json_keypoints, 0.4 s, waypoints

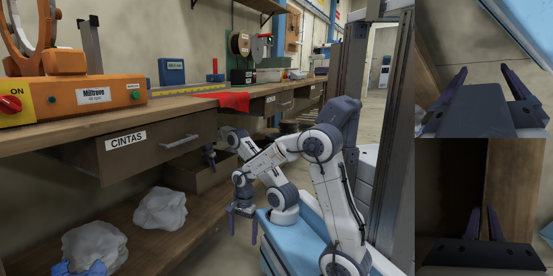R 470 -736 110, -23 -20 -95, -66 75 0, 15. L 480 -84 110, 0 0 -100, -71 71 0, 80. Camera 715 662 707, -15 -95 -26, -99 16 -3
{"right": {"points": [497.3, -711.5, 223.8, 481.3, -749.1, 109.6, 457.9, -722.6, 109.7]}, "left": {"points": [479.3, -84.5, 230.2, 444.4, -49.0, 110.1, 515.3, -119.5, 110.3]}}

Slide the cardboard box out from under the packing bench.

{"right": {"points": [497.2, -711.3, 223.5, 478.2, -745.5, 109.3, 461.0, -726.1, 109.3]}}
